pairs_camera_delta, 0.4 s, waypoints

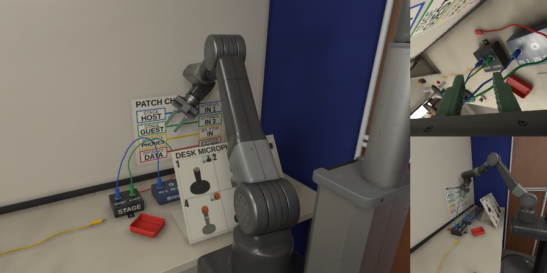R -140 -42 1156, -61 79 -3, 78 61 12, 36. Base. Camera 631, 1 -94 -34

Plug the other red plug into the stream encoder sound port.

position x=-75 y=+6 z=-27 rotation rx=-14.7 ry=+20.2 rz=+0.4 | base forward=+0 left=+0 turn_left=+0.0
